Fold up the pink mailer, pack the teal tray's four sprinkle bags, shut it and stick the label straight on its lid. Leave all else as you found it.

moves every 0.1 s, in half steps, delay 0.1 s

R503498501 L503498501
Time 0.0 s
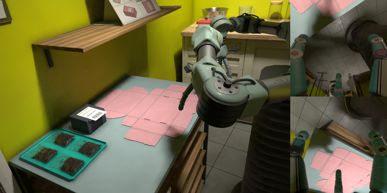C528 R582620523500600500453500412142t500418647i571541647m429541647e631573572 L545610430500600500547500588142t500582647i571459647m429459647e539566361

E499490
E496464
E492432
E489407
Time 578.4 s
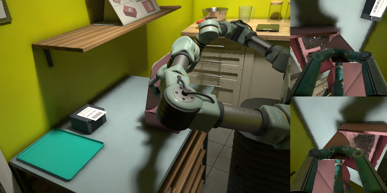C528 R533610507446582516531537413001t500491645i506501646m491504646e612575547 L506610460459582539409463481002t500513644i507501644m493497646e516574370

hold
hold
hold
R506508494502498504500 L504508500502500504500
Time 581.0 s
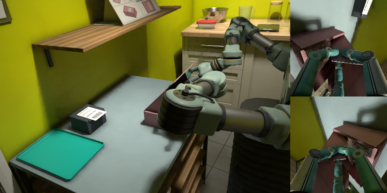C528 R541621502423557529515560421001t500491645i506501646m491504646e614571547 L514621456436557551424441473016t500520645i514496645m488493645e516574367

Lt500503501i508490501m495497501
Lt500500499i504493500
Lt500499499i501496500
Li497502500
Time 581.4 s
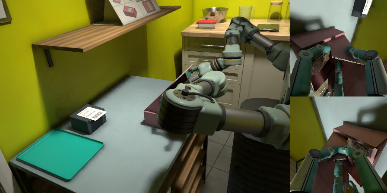C528 R541621502423557529515560421001t500491645i506501646m491504646e614571547 L514622456436558551424440473041t500527647i527483647m477487647e516574367

L502496499t500498500i496504500
L506492494500504496500
L512488489500508491500i498502499m503502499e503502469
Re499498498 L517482482501514486500t500493498i492505497m509505497
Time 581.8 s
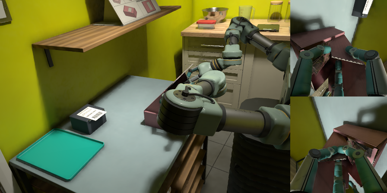C528 R541621502423557529515560421001t500491645i506501646m491504646e614571547 L514621456438559552423442474038t500527647i524485647m477487647e516574366

L520476473501520481500t500492496i490507495m511507495
L518466463502522478500t500495497i494504497m506504497
L515462453503522480500t500497500i498502500m502501500
L505464450503522480500t500502501i502499501m495497502
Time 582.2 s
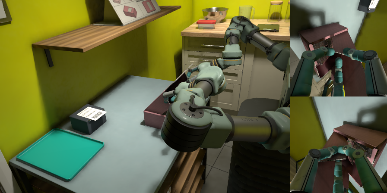C528 R540621502423557528515560421001t500491645i506500646m491504646e614570547 L517617451451565559414451483020t500520644i517490643m487493643e518576354

L491472450505522479500t500506502i506497503m491495503
L478478455504522477500t500505502
L470484462504524477500m495497502
L469484472504524477500
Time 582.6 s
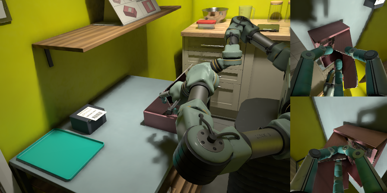C528 R540621502423557529515560421001t500491645i506500646m491504646e614570547 L515612442471569566407464496034t500526647i522487646m478488646e524582334

L471482480502524478500
L469474494497520479500e500496500
L468468508494516481500
L460462522489514483500
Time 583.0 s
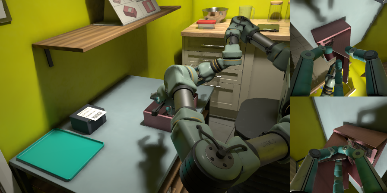C528 R540621502423557529515560421001t500491645i506500646m491504646e614570547 L509608440489572569403478508035t500526647i522487646m478487647e525583332

L452460529488514486500
L449464532488512486500
L454470532488512486500
L465480540488510486500
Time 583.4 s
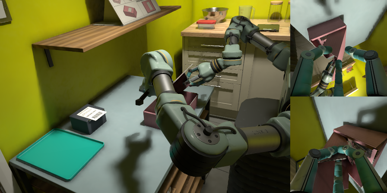C528 R540621502423557529515560421001t500491645i506500646m491504646e614570547 L502603444500577564402487517035t500526647i522487647m478487647e522579340

L475484550489510488500
L487488564490510490500
L498488572490510490500
L507490571490510490500
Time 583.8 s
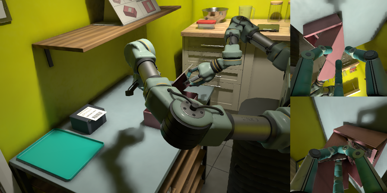C528 R540621502423557529515560421001t500491645i506500646m491504646e614570547 L498601454511581558403496524035t500526647i522487647m478487647e518575355

L517494568489510488500
L524498562486510487500
L531504561485512485500
L534510559484514484500
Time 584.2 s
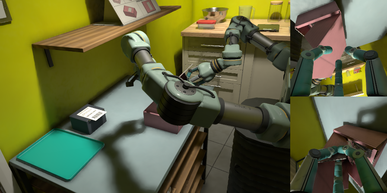C528 R540621502423557529515560421001t500491645i506500646m491504646e614570547 L501600466521584550405506530035t500526647i522487647m478487647e517571372

L536518558485516481500
L535522552486514483500
L533522544487512484500
L530520529490508490500
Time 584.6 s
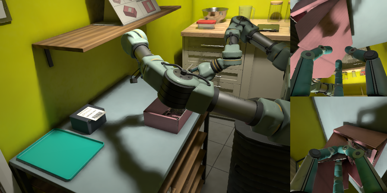C528 R541621502423557528515560421001t500491645i506500646m491504646e614570547 L507604476535585540410520538035t500526647i522487647m478487647e518570389

L526518515
L518512504
hold
hold
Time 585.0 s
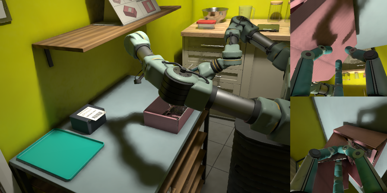C528 R541621502423557528515560421001t500491645i506500646m491504646e614570547 L511607479539585536411524540035t500526647i522487647m478487647e519571395

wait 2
Rt500504499i494498497m506497497
Rt500499500i499500500m501500500
Rt500499500i501501500m499501500
Rt500497500i502502500m498501500
Rt500497500i503502500m497502500
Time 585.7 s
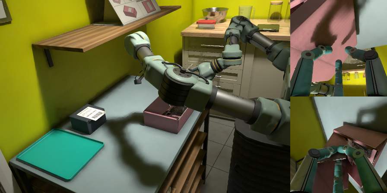C528 R541621502423557528515560421004t500489646i507500646m490505647e614570547 L511607479539585536411524539035t500526647i522487647m478487647e519571395

Rt500492500i510507500m493504500
Rt500485500i517513500m489507500
Rt500488501i517515500
Rt500494500i514513499
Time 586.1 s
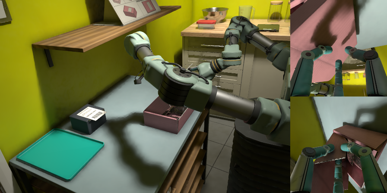C528 R540622502423557528515560421027t500477646i519508646m482510646e614570547 L511607479539585536411524539035t500526647i522487646m478487647e519571395

Rt500499500i508510499m497502500
Ri499500501
Ri495496501 Li501499500
R504496498499498498500i494495501
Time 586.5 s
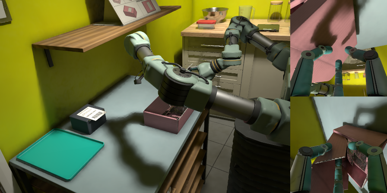C528 R540622502423557528515560421041t500474646i528517646m478513646e614570547 L511607479539585536411524539035t500526647i522487646m478487647e519571395

R505492497495494498500
R511486494491490496500
R519482492485484494500 Li501499501
R526476493482480492500
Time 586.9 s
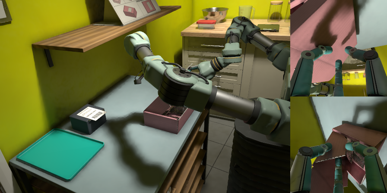C528 R541620501423560523520557420037t500474646i523514646m478513646e617571548 L511607479539585536411524540035t500526647i522487646m478487647e519571395

R532472496480478493500
R538468500483478493500
R545464503487480493500 Li501499500
R547464502495480491500
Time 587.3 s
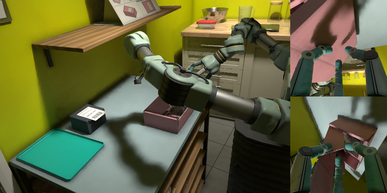C528 R548615501424565505534545418037t500474646i523513646m478513646e633575556 L511607479539585536411524540035t500526647i522487647m478487647e519571395

R540464499507482492500 Li501499500
R536468494518484490500
R532470492524486489500
R531470486526486488500
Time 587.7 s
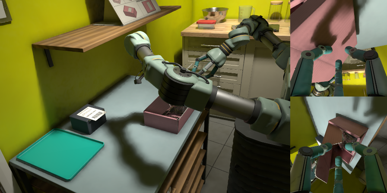C528 R555610501427569501544548424037t500474646i523513646m478513646e639572556 L511607479539585536411524540035t500526647i522487647m478487647e519571395

R531464477524486489500e498444476
R524468478519488489500
R515480485
R505492493
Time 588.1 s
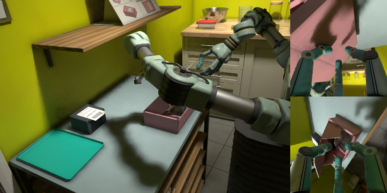C528 R559605498432573506553555435037t500474646i523513646m478513646e639563553 L511607479539585536411524540035t500526647i522487647m478487647e519571395

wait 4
R501496497
hold
hold
R508478477508496498500t500491500i508504500m492505500
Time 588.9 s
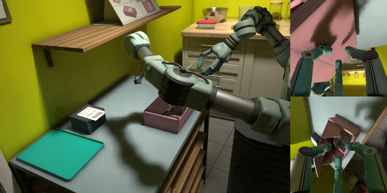C528 R560605497432573506554555436037t500474646i523513646m478513646e639561552 L511607479539585536411524540035t500526647i522487647m478487647e519571395

R516462457517490493500t500483500i515508500m485509500
R513454440522486490500t500476500i521512500m479512500 Li502499501
R506460435524486489500t500475500i523513500m477513500
R496470438522488490500 Li501499500
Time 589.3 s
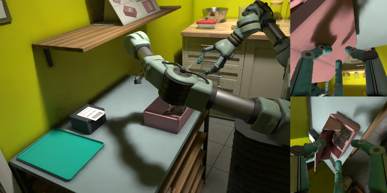C528 R561599490435575509560558445076t500453647i539523647m461523647e635554547 L511607479539585536411524540036t500526647i523487647m478487647e519571395

R488480445520488491500 Li501499500
R481488449519488492500
R477494449517488493500i501501500
R470498448517490493500
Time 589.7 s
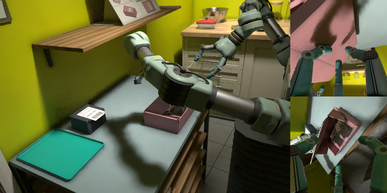C528 R558596479439578514567561458104t500440647i552530647m448530647e624542534 L511607479539585536411524539036t500526647i523487647m478487647e519571395

R463500449517492493500
R456500449515492494500
R451500452515490494500e448482437
R454498461513492495500 Li501500500
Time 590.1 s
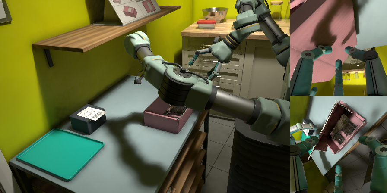C528 R552596472441579518572561467104t500440646i552530647m448530647e616539525 L511607479539585536411524539036t500526647i522487647m478487647e519571395

R463498470510494497500
R480498484
R492498493502498499500
hold
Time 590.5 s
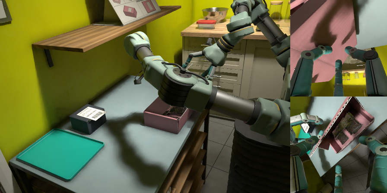C528 R545597467442579521574561473104t500440646i552530647m448530647e610536517 L511607478539585536411524540035t500526647i522487647m478487647e519571395

hold
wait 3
R505498502
hold
hold
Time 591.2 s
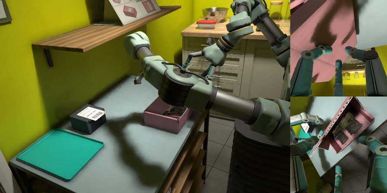C528 R546597467442579521574561473104t500440646i552530647m448530647e609536517 L511607479539585536411524539036t500526647i523487647m478487647e519571395

hold
R503506501
R503512501
R503516501
R504512500
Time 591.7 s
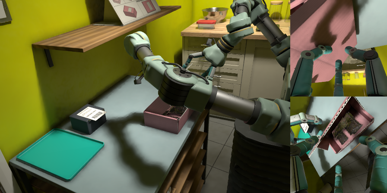C528 R546598467442579521574561473104t500440646i552530647m448530647e609537517 L511607479539585536411524540036t500526647i523487647m478487647e519571395

R508510498
R511508494
R514510492
R514514492
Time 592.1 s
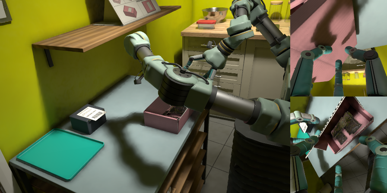C528 R547600467442579521574561473104t500439646i552530647m448530647e608538517 L511607479539585536411524540036t500526647i523487647m478487647e519571395

R515518494
R515520494
R512522493t500502501 Li500499500
R512524493t500503501 Li499500500
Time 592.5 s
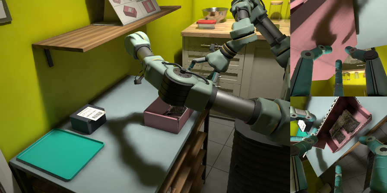C528 R549603466442579521574562473105t500438646i552530647m448530647e607538517 L511607478539585536411524540036t500526647i523487647m478487647e519572395

R509526495
R509526495t500504500
R507528496
R505528497
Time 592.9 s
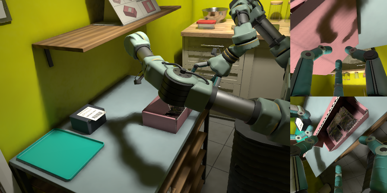C528 R551608464442578521574562473104t500440647i552530647m448530647e604540516 L511607478539585536411524539035t500526647i522487647m478487647e519572395

R504520498
R502510499
hold
hold
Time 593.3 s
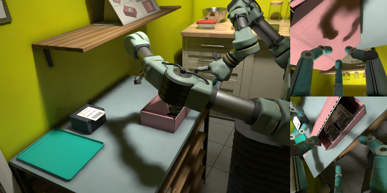C528 R551611464442579521574562473103t500441647i552530647m448530647e603541515 L511607479539585536411524539035t500526647i522487647m478487647e519572395

L498494501505504502500t500504500i503498500m497498500
Rt500501500 L493490504512508505500t500512500i511494500m490494500
L485484506518512508500t500520500i517490500m483490500
L481482508524514510500t500524500i522488500m478487500
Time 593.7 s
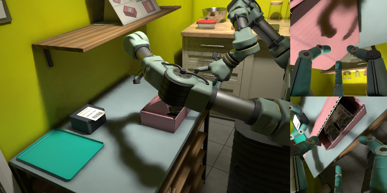C528 R551611464442579521574562473103t500441646i552530647m448530647e603541515 L510606479539584539413519544057t500538647i531482647m469482647e518572395

Rt500500501 L482482510526516511500t500526500i523487500m476486500
L484484509529518512500t500525500i524486500m476486500
L482488510529518512500t500518499i519489499m481489499
L482492510529518512500t500512499
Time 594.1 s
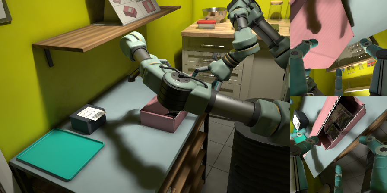C528 R551611464442579521574562473104t500440647i552530647m448530647e602541515 L506603481538579549417505556122t500569647i560466647m440465647e517574392

Rt500501500 L482496512527518512500
L480500513527518512500i502499500
L476506515529518512500
L476510518529518512500
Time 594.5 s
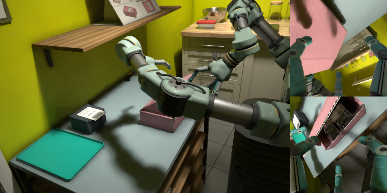C528 R551611464442579521574562473104t500440647i552530647m448530647e602541515 L502603484538573557423491564133t500575647i565463646m436463647e516578392

L477516521529518512500
L481520524527518512500
L482524526529516512500
Rt500501499 L485526526529516512500
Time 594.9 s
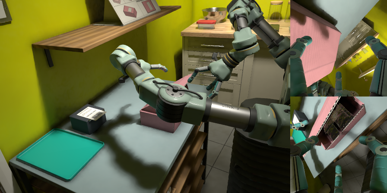C528 R551611464442579521574562473104t500440647i552530647m448530647e603541515 L498606488540565564433474569133t500575646i565463647m436463647e515584394

L487530526529518512500
L492532523526518511500
L497532520526516511500
L504532516521514509500
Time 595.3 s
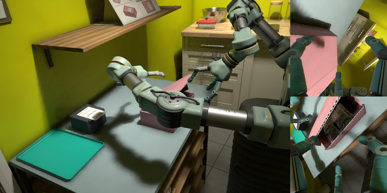C528 R551611464442579521574562473104t500440646i552530647m448530647e602541515 L495612493544555571444455570133t500575646i565463647m436463647e515593398

Rt500501501 L510536515515508506500
L516542512
L516540509
L514530504
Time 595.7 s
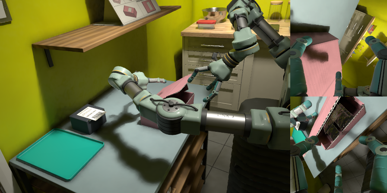C528 R551611464442579521574562473104t500440647i552530647m448530647e603541515 L497620496546551573448449569133t500575646i565463647m436463647e514600398

L510516501
hold
L504500500
hold
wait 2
